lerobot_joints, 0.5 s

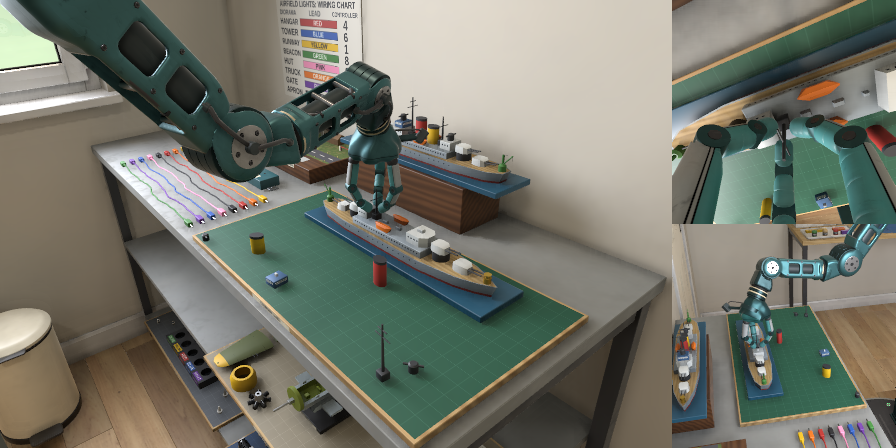R joints -12 31 70 20 -66 149, 592 142 93, 0 0 -100, -76 -65 0, 14, tips 0 -16 152, 13 8 152, -13 8 152. Torso joints 771. Base. Camera 57 -527 491, 49 74 -46, 82 -57 -5
{"j1.pos": -11.8, "j2.pos": 30.5, "j3.pos": 70.2, "j4.pos": 19.8, "j5.pos": -65.5, "j6.pos": 149.0, "grip.pos": 10, "thumb_x.pos": 0.0, "thumb_y.pos": -15.6, "thumb_z.pos": 151.6, "index_x.pos": 13.4, "index_y.pos": 7.8, "index_z.pos": 151.9, "middle_x.pos": -13.2, "middle_y.pos": 7.6, "middle_z.pos": 152.2, "t1.pos": 771.0, "forward.pos": 0.0, "left.pos": 0.0, "turn_left.pos": 0.0}

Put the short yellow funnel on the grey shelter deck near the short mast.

{"j1.pos": -11.9, "j2.pos": 30.4, "j3.pos": 72.6, "j4.pos": 19.4, "j5.pos": -67.6, "j6.pos": 149.9, "grip.pos": 22, "thumb_x.pos": 0.0, "thumb_y.pos": -24.4, "thumb_z.pos": 152.4, "index_x.pos": 21.2, "index_y.pos": 12.9, "index_z.pos": 151.9, "middle_x.pos": -21.5, "middle_y.pos": 12.5, "middle_z.pos": 152.3, "t1.pos": 771.0, "forward.pos": 0.0, "left.pos": 0.0, "turn_left.pos": 0.0}
